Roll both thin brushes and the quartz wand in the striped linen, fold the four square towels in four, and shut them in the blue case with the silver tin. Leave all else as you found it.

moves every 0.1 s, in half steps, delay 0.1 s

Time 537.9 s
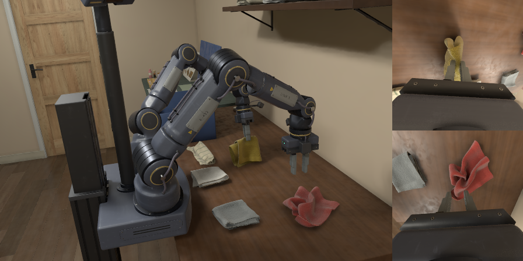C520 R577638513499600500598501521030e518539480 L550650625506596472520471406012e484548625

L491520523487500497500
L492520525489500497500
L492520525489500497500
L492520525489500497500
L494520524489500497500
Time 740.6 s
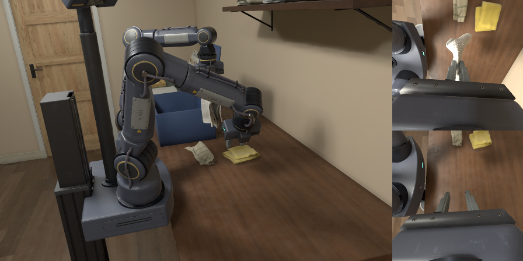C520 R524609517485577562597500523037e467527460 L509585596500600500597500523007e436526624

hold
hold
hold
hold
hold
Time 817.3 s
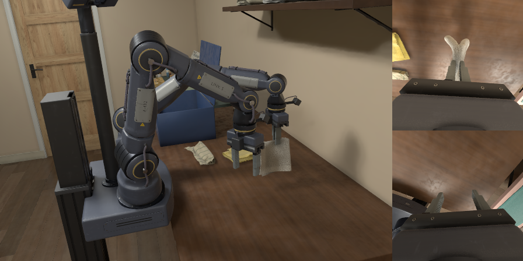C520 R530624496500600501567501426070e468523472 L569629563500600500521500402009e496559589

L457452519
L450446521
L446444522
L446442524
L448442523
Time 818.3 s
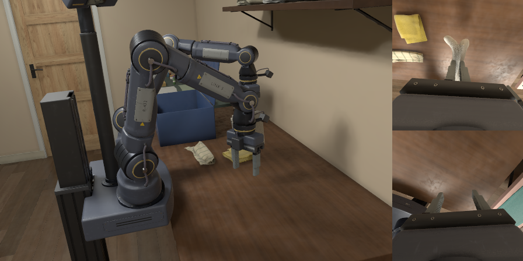C520 R530624496500600501567501426070e468523472 L544602574500600500521500402009e473535603

L448444522
L448446522
L454450520
L463460516
L472468511
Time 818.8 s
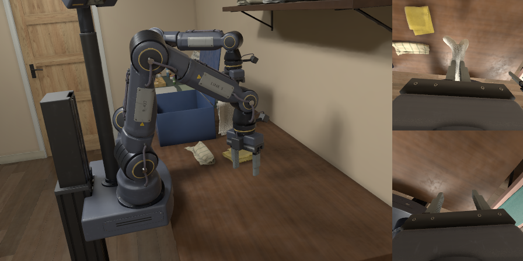C520 R530624496500600501567501426070e468523472 L532588579500600499522499402009e460528609

L479478507
L487488505
hold
hold
hold
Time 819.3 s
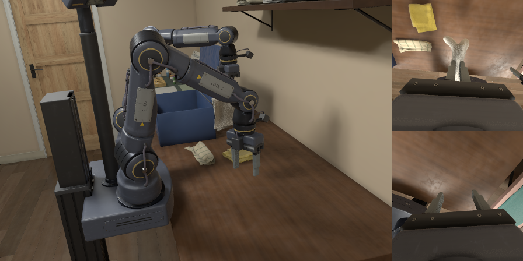C520 R530624496500600501567501426070e468523472 L528585581500600499522500402009e455527610

hold
hold
B500503500
B500509500
B500517500
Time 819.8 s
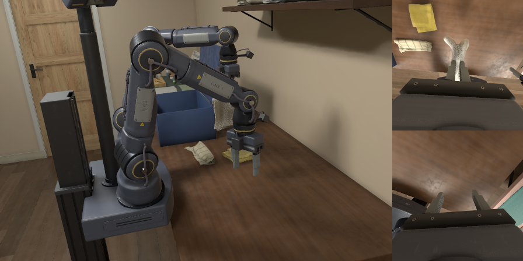C520 R530624496500600501567501426070e468523472 L528585581500600500522500402009e455527610

B499525500
B499533500
B499540499
B500547499
B499552500
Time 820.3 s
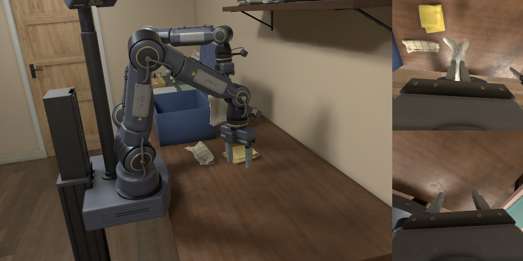C520 R526624512500600501567501426070e465523486 L524585597500600500522500402009e452527624

B499558500
B499564499
B499567499
B499569500
B499572500
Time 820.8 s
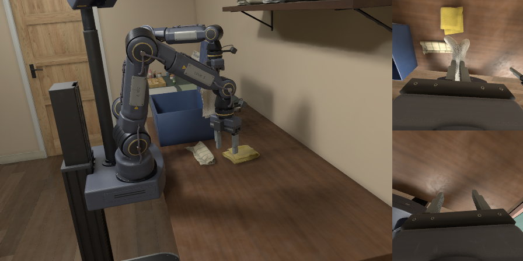C520 R518624544500600501567501426070e457523516 L517585629500600499522499402009e445527654

B498575499
B498573499
B499573500
B499571500
B499570499
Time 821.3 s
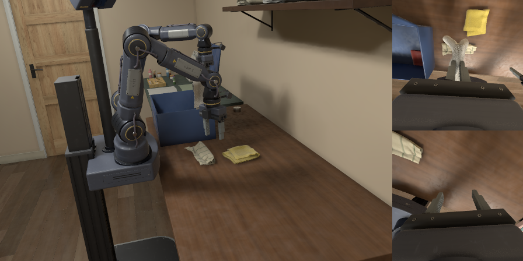C520 R509624581500600501567501426070e448523554 L508585666500600499522499402009e436527692

B499568499
B499563500
R498500499 B499559500
B499554500
B499548499
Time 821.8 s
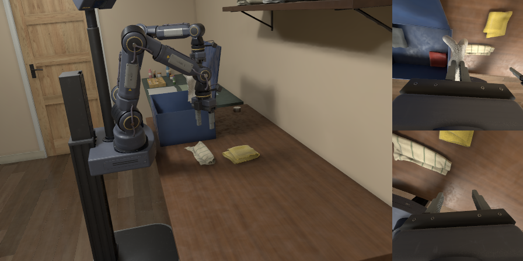C520 R501624614500600501567501426070e440523587 L500585699500600499521499402009e428527725

B499540500
B499534500
B499527500
B500519499
B500511500
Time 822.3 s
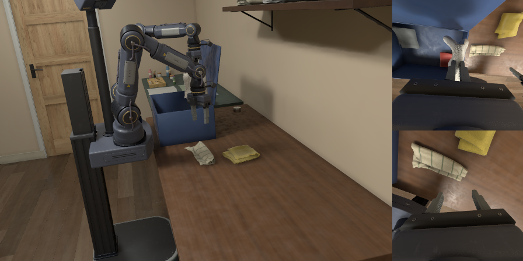C520 R496624632500600501567501426070e435523607 L495585717500600499521499402009e423527745

hold
hold
hold
hold
hold
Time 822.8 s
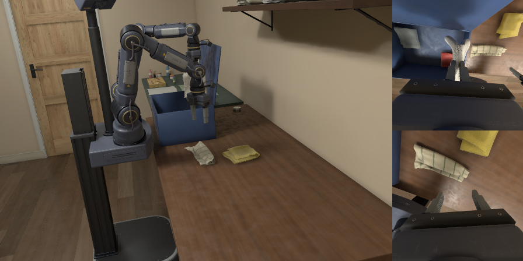C520 R496624633500600501567501426070e434523610 L495585718500600500521500402009e422527748

hold
hold
hold
hold
hold
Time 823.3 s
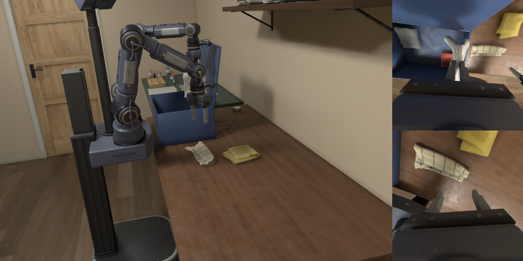C520 R496624633500600501567501426070e434523610 L495585718500600499521500402009e422527748

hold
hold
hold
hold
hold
